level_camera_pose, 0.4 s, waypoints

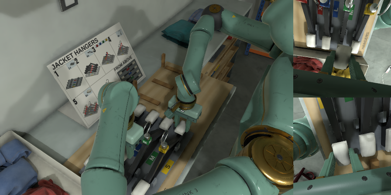R 130 722 599, 0 100 0, -84 0 54, 33. L -67 602 411, 1 100 0, 80 0 -60, 33. Base. Camera 807, 0 69 72, 100 1 0
R533680400500600500416500554033 L483650353501600500580500440033 B500500500

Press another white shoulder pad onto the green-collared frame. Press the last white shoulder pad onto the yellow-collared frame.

R533680400500600500416500554000 L480671350500600500584500445023
